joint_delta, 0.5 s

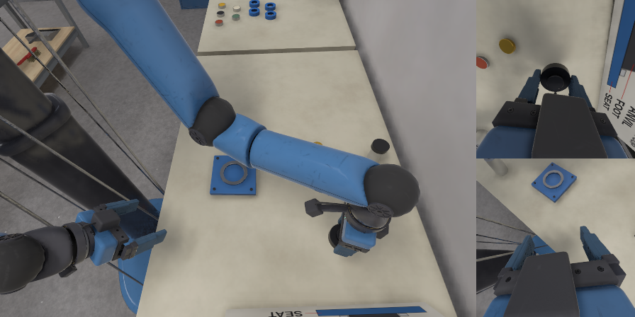R joints -29 -30 132 38 -78 -58, 237 24 127, 4 70 -71, 100 -5 0, 94. L joints 7 25 76 0 -101 13, 584 279 77, 0 0 -100, 34 -94 0, 58. Torso joints 762. Base. Camera 540 35 634, -40 39 -83, 76 64 -7

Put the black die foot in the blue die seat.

R500499500500501500500 L519338737500423480490 B500500500
